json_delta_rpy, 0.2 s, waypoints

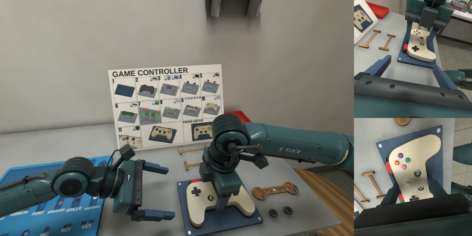R 348 -101 39, 0 0 -100, -98 -18 0, 69. L 337 28 63, 14 -85 -50, -99 -16 0, 110. Base. Head 0 36. Camera 117 0 449, 81 0 -58, 0 -100 0

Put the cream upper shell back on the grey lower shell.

{"right": {"position": {"x": 0.0, "y": 2.0, "z": 1.0}, "rotation": {"roll": 0.0, "pitch": 0.0, "yaw": -0.1}, "grip": 0.54}, "left": {"position": {"x": 0.2, "y": 0.2, "z": -0.1}}, "base": {"forward": 0.1, "left": 0.0, "turn_left": 0.0}}
